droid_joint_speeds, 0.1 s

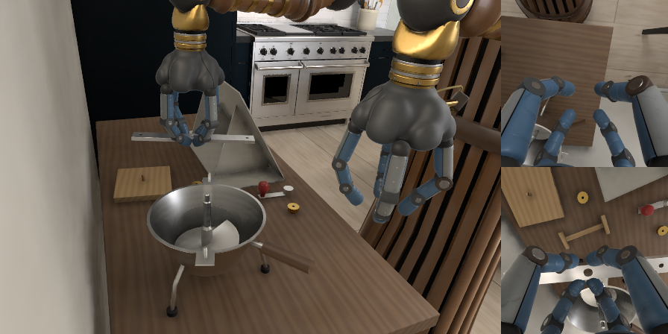R joints 2 11 -15 83 3 -94 -97, 614 -145 200, 0 0 -100, -33 94 0, 29, tips 0 -25 176, 23 -6 175, -5 23 175, -22 10 175. L joints -7 -13 3 111 1 -98 -41, 438 221 217, 0 0 -100, -71 71 0, 49, tips 0 35 179, 34 0 179, 0 -34 179, -34 0 179. Torso joints 801. Camera 841 540 508, -42 -78 -47, -89 45 6

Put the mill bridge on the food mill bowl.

[-0.17, 0.09, 0.02, -0.09, 0.01, 0.01, 0.84, 0.93, 0.000, 0.000, 0.000, 0.000, 0.000, 0.000, 0.000, 0.000, 0.000, 0.000, 0.000, 0.000, 0.00, 0.00, 0.00, 0.00, 0.00, 0.00, 0.00, 0.75, 0.000, 0.000, 0.000, 0.000, 0.000, 0.000, 0.000, 0.000, 0.000, 0.000, 0.000, 0.000, 0.000]
